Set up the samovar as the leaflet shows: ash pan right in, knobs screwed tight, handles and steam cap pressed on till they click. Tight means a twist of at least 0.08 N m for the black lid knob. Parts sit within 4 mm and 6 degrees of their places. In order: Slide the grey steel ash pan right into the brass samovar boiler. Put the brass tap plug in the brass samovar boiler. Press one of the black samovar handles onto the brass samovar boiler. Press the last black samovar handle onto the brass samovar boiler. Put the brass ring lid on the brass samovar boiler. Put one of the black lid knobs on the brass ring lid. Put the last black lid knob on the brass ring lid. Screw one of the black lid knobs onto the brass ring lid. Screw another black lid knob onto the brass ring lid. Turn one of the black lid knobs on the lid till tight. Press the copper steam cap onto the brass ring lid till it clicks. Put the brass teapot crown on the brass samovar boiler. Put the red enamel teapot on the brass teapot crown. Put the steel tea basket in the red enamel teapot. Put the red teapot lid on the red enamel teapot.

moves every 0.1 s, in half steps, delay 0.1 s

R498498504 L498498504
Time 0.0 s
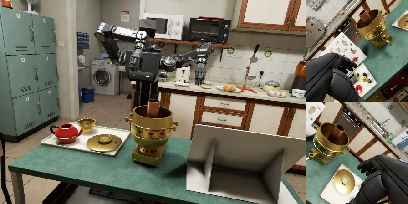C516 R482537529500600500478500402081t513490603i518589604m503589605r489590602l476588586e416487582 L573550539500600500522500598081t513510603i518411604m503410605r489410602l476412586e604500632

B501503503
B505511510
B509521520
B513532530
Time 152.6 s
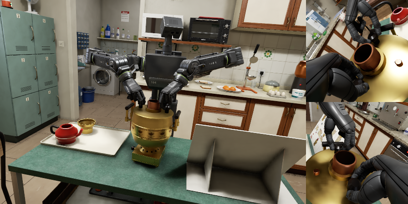C516 R492565456533593518547500412021t513523604i520556605m505556604r492536547l482535542e419524527 L521565449500600500585500553012t521472603i520449605m504444605r492464547l482465543e604508499

R505500504491494516500t500498500i500502500m500502500 L504498502502498501500t499501500i500498500m500498500
R506498505485494524500t500498500i500502500m500502500 L504498500511502505500t499502500i500498500m500498500
R507496503482492529500t500493500i500506500m500506500r500499501l500500501 L505498498521504512500t497507501i500493500m500494500r500500501l500501501
R507496503480492530500m500508500r500498503l500499503 L507500494535508520500t494512501i500488500m501492500r500500503l500501503
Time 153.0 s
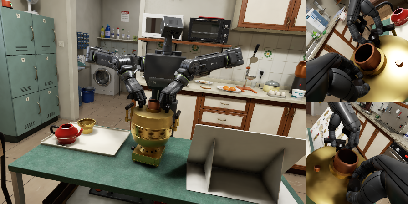C516 R492565457523596513550499414026t513520604i520559605m505559604r492536547l482535542e419522527 L521565449499600503584499554018t521474603i520446605m504441605r492465548l482465543e604509498

R510496502482492531500m501505500r500499505l500498505 L508500493543510526500t492513501i500490500m501495500
R509496504483492528500m501501500r500499504l500499503 L505500494541512527500t494507501i500495500m501499500r500501505l500501505
R507498503485494524500t500504500i500498501m501498501r500500506l501499505 L503500497532510521500t496496500i500503500m501503500r500501505l500501505
R505498504491498516500t500510500i500493501m500492501 L502500501518506513500t499490500i500510500m500509500
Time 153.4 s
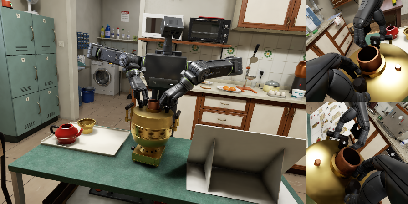C516 R492565456507600504554500416037t513515604i520563605m505565604r492534551l481533546e422517526 L522565448487596525587499549038t514486604i520435605m505435605r492466551l482467546e605519496

Rt500511500i500490500m500489500 L502502505t500489500i500511500m500512500r500500502
R502500505499502502500t500502500i500499500m500499500 Lt500496500i500504500m500505500
R501500503500510500500t500506498i500500499m500501499r500500499l500500499 Lt500502500i500504500m500500499
R501500503500548500500t501512496i500498498m500499498r500500497l500500498 Lt501494498i500502499m500504498l501500499
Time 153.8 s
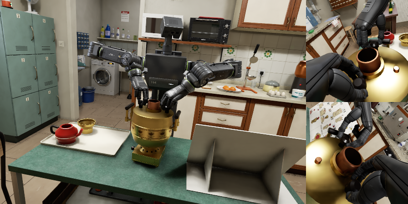C516 R492565457500600500554500416024t512520605i520556605m506558605r492534556l482533550e423515525 L522565448483593533588500547023t513479605i520444605m505442606r492467555l482467550e604522495

R501500503500590500500t501511497i500497499e535460485 Lt501487497i499505499m500508498r500500498l501500498
R503498503500622500500t502512497i499497499m500497499r500500498l501500498e558452473 Lt501483495i499505498m500508497
R505498502500632500500t502512497i499496499m499496499r500500498l501500498e589432468 Lt501487497i499503499m500506498r500500497l501500498
R504498502499636502500i499495499m499495499r500500498e623410470 Li499504499m500507498l500500498
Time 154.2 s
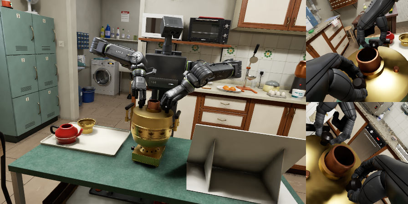C516 R492565457500600501515501401021t512524603i520556605m506558604r492534553l482533548e427510523 L522565448483593533588500547020t513478604i520446605m505443605r492467554l483467549e604522495

R502498501498638504500t503514496i499492498m500492498r500500498l500500498e651398476 Lr500500498l500500498
R500496500498638504500i499491498r500500498l500500498e668412481 Lr500500498l500500498
R500496500498630504500t502510498i499493499m500494499e668438487
R502496501498590504500t500503499i500498499m500498499r500500501l500500501e621468495 Lr500500498l500500498
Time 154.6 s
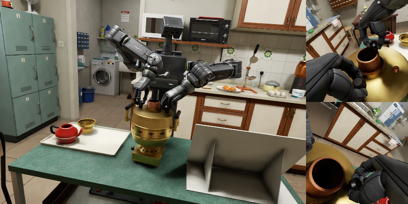C516 R493565457501600501430501429020t512525603i520556605m505558604r492534550l483533545e450494519 L522565448483593533588500547020t513477604i520445605m506443605r492467551l482467546e604522495

R501496503499538502500t499500500i500501500m499501500e559486500 Lt501488496r500500498
R501498503499466502500t500499500i500502500m500502500e488488512 Lt501486496i499506498m499509497l500499498
R498498504500412500500t500498500i500502500m500502500e426494517 Lt501484495i499507498m499510497r500499498
R498498504500378500500t500497500i500502500m500502500e386508524 Lt501483495i499508498m499510496
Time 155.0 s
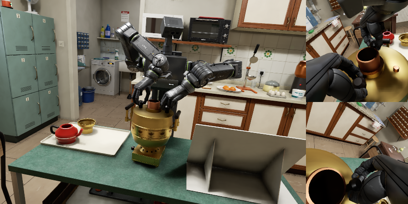C516 R493565456500600500416500445023t511524604i520558605m505560605r492534551l482533546e464489519 L522565448483593533588500547020t513477604i520445605m505443605r492467549l482467544e604522495

R498498504501368498500t500497500i500503500m500503500e374520527 Ll500499499
R498498504499366497500i500501500m500501500e377532530 Lr499499499
R498498504499366497500t501496500i500502500r500500501l500500501e388542529
R498498504499364497500t501496500r500500502 Lt501486496i499506498m500508497
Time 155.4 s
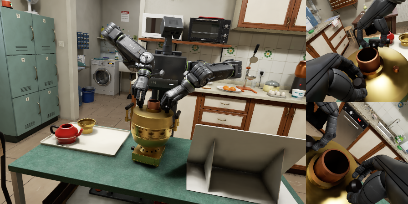C516 R493565456500600501477501403029t511521604i520561605m505563605r492534551l482533546e444491524 L522565448483593533588500547020t513477604i520446605m505443605r492466548l482466543e604522495

R499498502498372499500t501502501i500498501m501498501r500500504l500500503e406586508 Lt501489497i499504499m500507498r500499500l500499500
R497498501497408497500i500492501m501493501l500500503e434578501
R496500500497452497500i500493500m500490500e464552497 Lr500499500
R499500502t501500500i500493500m500494500
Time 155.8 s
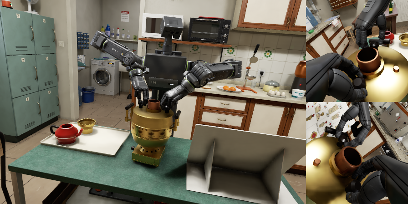C516 R493565457500600500552500415025t512520605i520557606m506558606r492534555l482533550e428503527 L522565448483593533588500547020t512477604i520445605m505443605r492465547l482465543e604522495

R502500501500506500500t501503499i500498499m500498499 Lt501486496i500505498
R501500503500546500500t501511498i499495499m500496498r500500499l500500499
R500500504500588500500t501518495i499493498m499493497r500500497l500500498
R501498503500620500500t501515496i499494498m499494497l501500498e573440484 Li499505499
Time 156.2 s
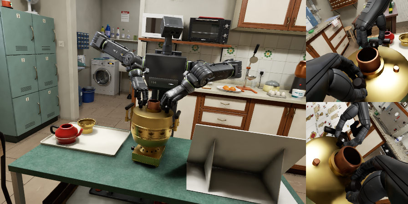C516 R492565457500600500543500409021t512522604i520554605m506557605r492534555l482533550e428503527 L522565448483593533588500547020t512477604i520446605m505443605r491464547l482464543e604522495

R500498500500632500500t501514496i499493498m500492497l501500498e593448474
R500498500497636501500t502515495i499491497m500491496r500500498l501500498e608462465
R500498500497638501500t502516495r500500498l500500498e616478460
R499498502499638502500r499500498l500500498e626486462
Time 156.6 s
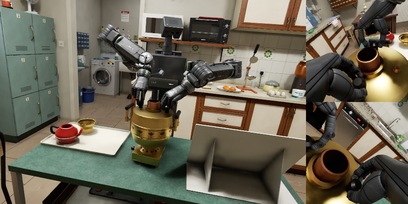C516 R493565456501600501466501406020t512523604i520554605m505557605r492534552l483533547e441494523 L522565448483593533588500547020t512477604i520445605m505443605r491464547l482464543e604522495

R501498503501632503500t501513496i499493498m500493498r500500498e639482473
R501498503499594502500t500505499i499498499m500497499r500501500l501500500e611484486
R503496503498542504500t500499500i500501500m500501500r500500501l500500501 Lt501485496i499507498m500509497
R500498504499472502500i500501500m500501500
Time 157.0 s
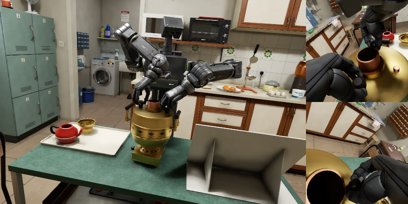C516 R493565456501600500414501449021t511523604i520554605m505557605r492534551l483533546e462490519 L522565448483593533588500547020t513477604i520445605m505443605r491464547l482464543e604522495

R500498504500416500500t501498500i500501500m500501500l500500501 Lt501484495i498508498m500510497
R498498504500382500500t500497500i500502500m500501500e389506523 Lt501489497i499505498m500507497
R500498504500370500500t500495500i500506500m500504500r500500501e377520526 Lt501487496i499506498m500508497
R500500504500366500500t500495500i500507500m500504500r500500502l500500501e376532528 Lt501488497
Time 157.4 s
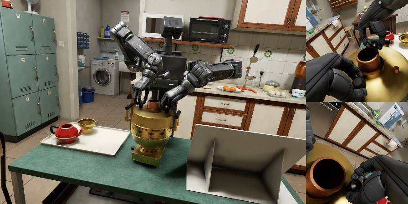C516 R493565456500600500447500415026t512520604i520557605m505559605r492534552l483533547e455489521 L522565448483593533588500547020t512477604i520445605m505443605r491464547l482464543e604522495

R500498504499364497500e387542528 Lt501489497i499505499m500507498
R498498504499364497500r500500502l500500501e398556522
R499498502499370497500t501503500i499497500m500497500r500500502l500500503e406586510
R496496498497406497500t501506500i499491500m500492500r500500502e432582500
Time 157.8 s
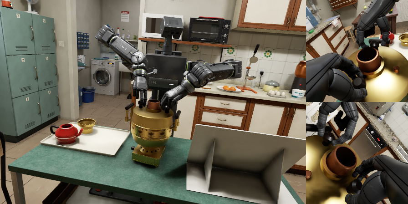C516 R493565457499600501526501403035t512516604i520563605m505563605r492534554l482533548e435495526 L522565448483593533588500547020t512477604i520445605m505443605r491464547l482464543e604522495

R496496498497448497500t500508500i500492500m500495500
Rt500505499i500498499m500498499l500501500 Lt501488497m500508498
R501498503500502500500t500510498i500499499m500498498r500500498l500500498
R501500503500542500500t501511497i499499499m500497498
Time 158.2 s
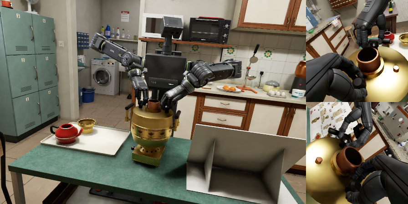C516 R492565457500600500555500417023t513521604i520555605m505558605r492534555l482533550e427505527 L522565448483593533588500547020t512477604i520445605m505443605r491464547l482464543e604522495

R501500503500584500500t501512497i500497499m500495498r500500497l501500498 Li499506498
R501500503500618500500t501512497m500494498l501500498
R502500501500632500500t501513497i499495499m499493498r500500498e593446474
R500498500497636501500r500500498l500500498e610458466
